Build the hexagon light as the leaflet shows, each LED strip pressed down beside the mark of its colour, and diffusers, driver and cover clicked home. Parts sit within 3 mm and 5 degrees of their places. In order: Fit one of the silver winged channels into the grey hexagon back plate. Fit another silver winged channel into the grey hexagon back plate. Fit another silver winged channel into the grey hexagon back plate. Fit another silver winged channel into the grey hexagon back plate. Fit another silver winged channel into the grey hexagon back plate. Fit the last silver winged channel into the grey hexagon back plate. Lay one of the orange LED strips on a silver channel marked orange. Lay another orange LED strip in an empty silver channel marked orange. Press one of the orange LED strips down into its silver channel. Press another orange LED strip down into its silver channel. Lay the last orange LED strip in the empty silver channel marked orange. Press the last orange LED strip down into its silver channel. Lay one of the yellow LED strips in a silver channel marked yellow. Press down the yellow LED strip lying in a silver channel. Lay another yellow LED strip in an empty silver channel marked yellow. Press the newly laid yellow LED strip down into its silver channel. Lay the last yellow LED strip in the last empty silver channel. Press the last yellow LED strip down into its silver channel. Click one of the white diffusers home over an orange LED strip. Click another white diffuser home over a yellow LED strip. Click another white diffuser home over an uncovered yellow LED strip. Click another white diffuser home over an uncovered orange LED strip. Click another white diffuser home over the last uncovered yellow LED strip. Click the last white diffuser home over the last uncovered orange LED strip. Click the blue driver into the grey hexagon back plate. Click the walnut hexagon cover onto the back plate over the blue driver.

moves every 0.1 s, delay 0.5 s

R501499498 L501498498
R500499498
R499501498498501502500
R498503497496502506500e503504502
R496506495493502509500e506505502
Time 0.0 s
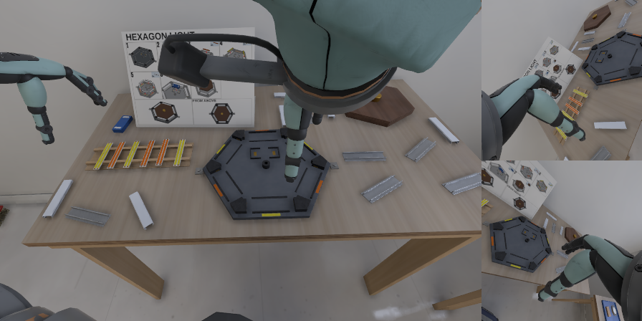C548 R516543297500600500540500592081t513490603i518589604m503589605e580493259 L433550322500600500461500408081t513510603i518411604m503410605e370543266 E523541

R493509493490504513500e507508504
R490510492488506517500e509512505
R487509490484508521500e512514506
R484507489481511525500e514517506
R481503488478514528500e515519506
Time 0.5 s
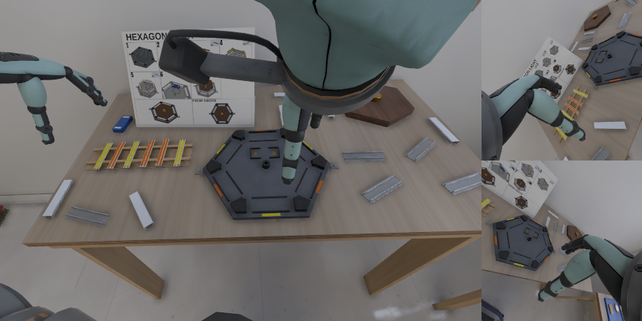C548 R515544296496600497541504591081t513490603i518589604m503589605e580494259 L433550322500600500461500408081t513510603i518411604m503410605e370543266 E523541

R478497489474517532500e517522506
R477488492470522535500e518523504 L500498499
R478480498465526537500e519527504
R482472508461530538500e520530503
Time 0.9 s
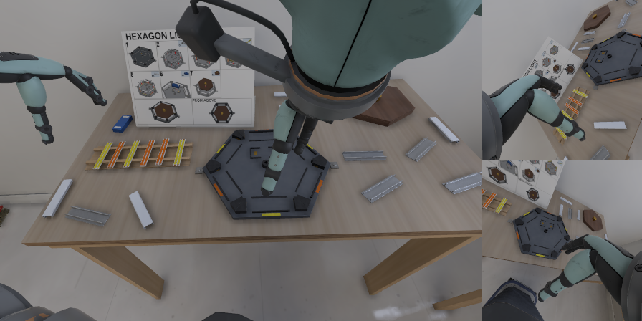C548 R509548293470593479544533583081t513490603i518589604m503590605e584499261 L433550322500600500461500408081t513510603i518411604m503410605e370543266 E523541

R489464520457533539500e521531501
R499461533452536540500e521533500
R512461547448538540500e521533497
R527470559444538540500e520536496
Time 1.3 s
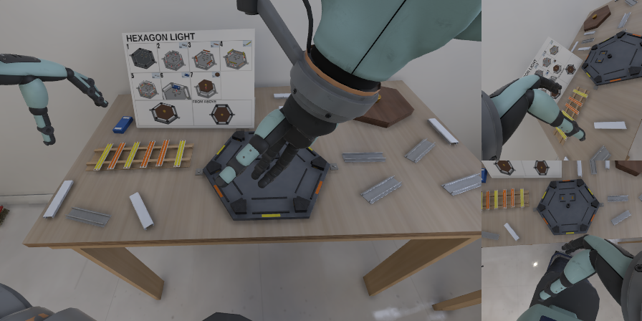C548 R498547288425556465536579550081t513490603i518589604m503590605e591508263 L433550322500600500461500408081t513510603i518411604m503410605e370543266 E523541

R543483569440538540500
R558500574437538540500e519536491
R569519572437537540500
R576538564439536539500
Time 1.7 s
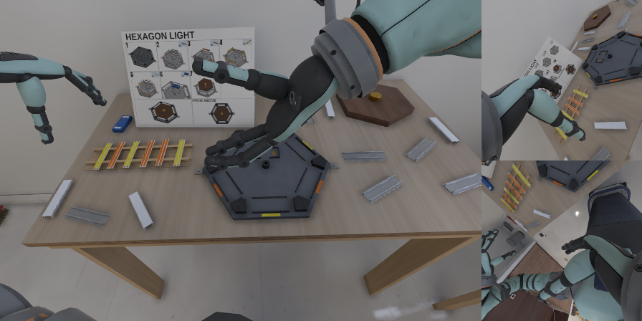C548 R492530298401487498487597480081t513490603i518589604m503590605e600520264 L433550322500600500461500408081t513510603i518411604m503410605e370543266 E523541

R578554551442535537500
R576564536446533532500e513523486
R571569521451531526500
R563569506455528519500e510513487
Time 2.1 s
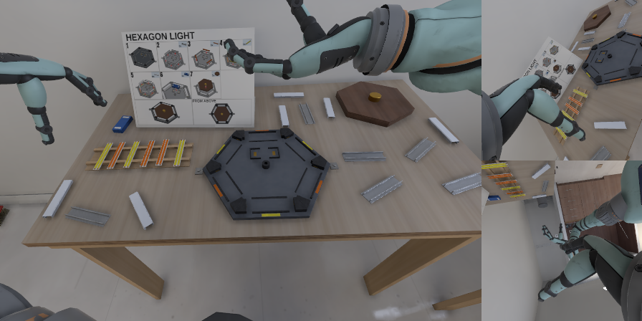C548 R510522330440471575420527447081t513490603i518589604m503590605e608534261 L433550322500600500461500408081t513510603i518411604m503410605e370543266 E523541

R557563494459525513500e508508488
R548556484463520509500e507504489
R540548478467515506500e506501491
R532541474471511504500
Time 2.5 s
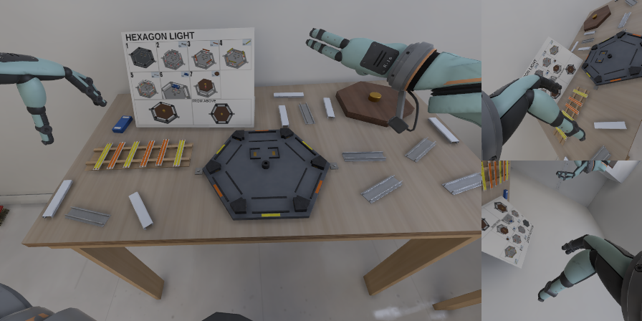C548 R545547355489533594413451507081t513490603i518589604m503590605e615546254 L433550322500600500461500408081t513510603i518411604m503410605e370543266 E523541

R525532473474508503500e504498494
R519524474478506503500
R514518476481504504500
R510512479485503503500
